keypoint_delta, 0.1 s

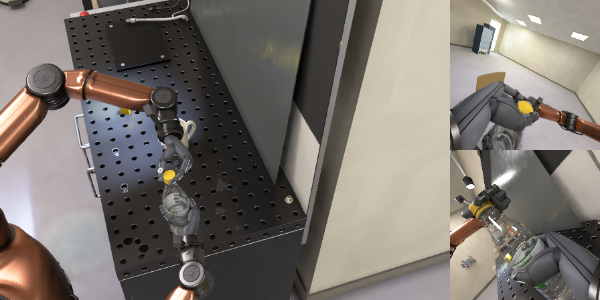R -143 1085 779, -76 -3 65, 66 -2 76, 36, tips 13 15 103, 17 65 104, 4 62 104, -10 63 101. L -138 972 761, -39 29 -87, -91 1 41, 7, tips 15 -24 104, 14 -50 104, 5 -38 50, -8 -36 47. Camera 1260, 0 75 66, 100 0 0

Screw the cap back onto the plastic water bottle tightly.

R499499500509500511490500489t503535488i500478495m500489496r500495499 L497499500509500495496500502t501474489i503521490m500501504r500500500
